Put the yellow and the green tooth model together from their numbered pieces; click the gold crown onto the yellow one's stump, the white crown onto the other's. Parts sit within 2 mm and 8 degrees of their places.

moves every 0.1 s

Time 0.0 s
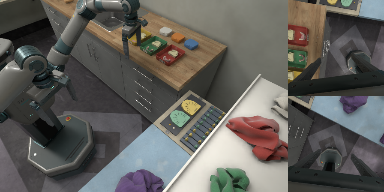C551 R416651352500600500454500411128e356623306 L484660465500600500454500411128e415616510

R498499500 L498499500
R498498500 L499498500
R498495500e502497501 L499495500e502497498
R499491499e502493500 L499490499e502492498
R499486499e502488500 L498485499e502486498
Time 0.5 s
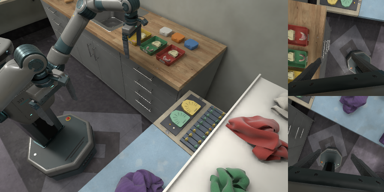C551 R416649352500600500454500411128e356622306 L484659465500600500454500411128e415615510

R498481499e502483500 L498480499e502481498
R498476499e501478500 L498475499e502477498
R498471500e501473501 L498470500e502473497
R498466500e501470503 L498465500e502470496
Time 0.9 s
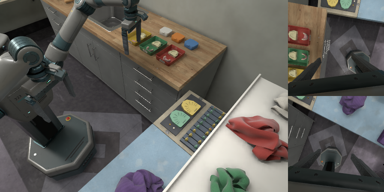C551 R416642352500600500454500411128e356616306 L484651465500600500454500411128e415609510

R499464500e502469503 L498464500e502469495
R499465500e502470503 L498464499e502469496
R499466499e502470502 L498466499e502470496
R498469499e502471500 L499469499e502471497
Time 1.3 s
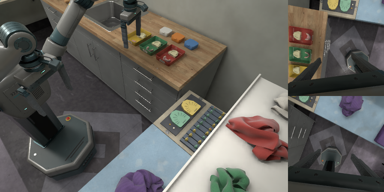C551 R416632352500600500454500411128e356606307 L484641465500600500454500411128e415599510

R498470499e501472500 L499470500e502471498
R498470500e502472500 L499469500e502471498
R498469500e502471501 L498468500e502471498
R498470500e502471500 L498469499e502471498
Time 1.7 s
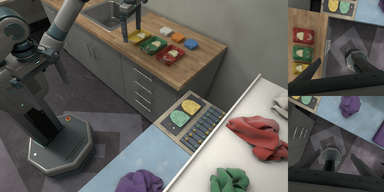C551 R416623352500600500454500411128e356597307 L484632465500600500454500411128e415590510

R498469499e501471501 L498468499e502470498
R498470499e502471500 L498469499e502471498
R499469499e502471501 L498468499e502470497
R499469499e502471500 L498469500e502471498
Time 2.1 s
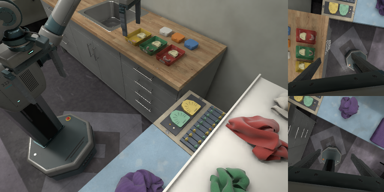C551 R416615352500600500454500411128e356588307 L484624465500600500454500411128e415581510

R499468500e502471501 L498468500e502470497
R498469500e502471500 L498469500e502471498
R498469500e502471501 L498468499e502470497
R498470499e501471500 L498469499e503471497
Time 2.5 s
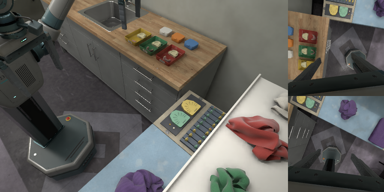C551 R416605352500600500454500411128e356578307 L484614465500600500454500411128e415572510

R498471499e501472500 L498470499e503471498
R498470499e502472500 L499470499e503471498
R498469500e502471500 L499469500e503470498
R498467500e502470501 L498467500e502469497
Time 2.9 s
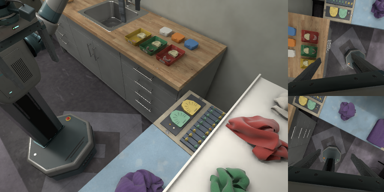C551 R416596352500600500454500411128e356569307 L484605465500600500454500411128e415563510

R498468500e502470501 L498467500e502470497
R498469499e502471501 L498468499e502470497
R498469499e502471500 L498468499e502471497
R498470499e502471500 L498469499e503471497
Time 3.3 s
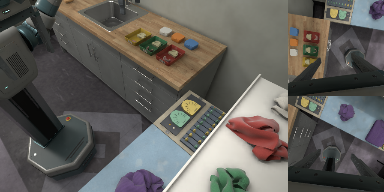C551 R416586352500600500454500411128e356560307 L484595465500600500454500411128e415553510

R498469499e502471501 L498469499e502471497
R498471500e502472500 L498470500e502472498
R498470500e502472501 L498470500e502471497
R498471500e502472500 L498470500e502472498
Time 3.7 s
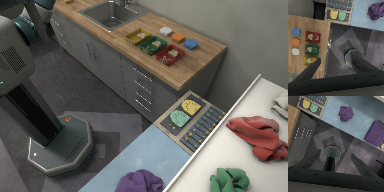C551 R416578352500600500454500411128e356551307 L484587465500600500454500411128e415544510

R498473499e502473499 L498472499e503472499
R498476499e502475497 L498476499e503473500
R498481499e502480497 L498481499e503479500
R498487499e502487499 L498487499e503486499
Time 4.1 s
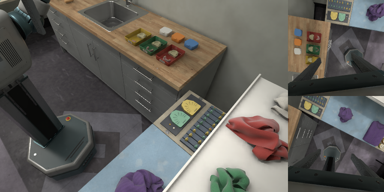C551 R416571352500600500454500411128e356543306 L484580465500600500454500411128e415536510

hold
hold
L498497500
hold
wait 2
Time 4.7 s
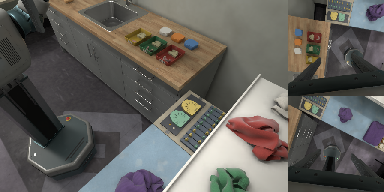C551 R416569352500600500454500411128e356541306 L484578465500600500454500411128e415534511

B504503498
B512507495
B521512491
B528516488
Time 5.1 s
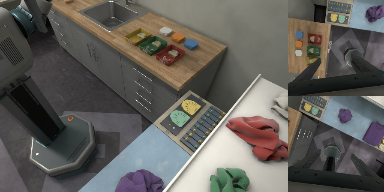C551 R420569350500600500452500412128e359541306 L490577463500600500452500412128e421534509

B535520485
B542523483
B548526481
B552528479
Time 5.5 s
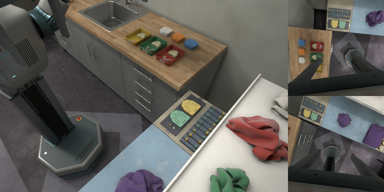C551 R438569345500600500448500415128e373541304 L513578454500600500448500414128e444534504

B555530477
B557531476
B558532475
B557532476
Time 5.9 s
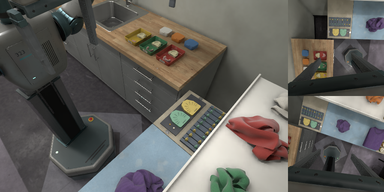C551 R456569337500600500443500418128e390541300 L537578442500600500443500418128e475534495

B555531477
B552529478
B548526479
B543524482
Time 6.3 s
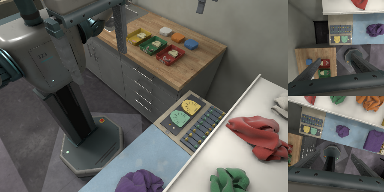C551 R477569328500600500437500422128e407541295 L566578426500600500438500422128e504534485

B537520485
B529516488
B521512491
B513508494
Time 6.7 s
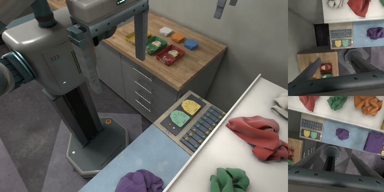C551 R487569322499600500435500424128e416541292 L578578418500600500435500424128e520534478

hold
hold
hold
hold
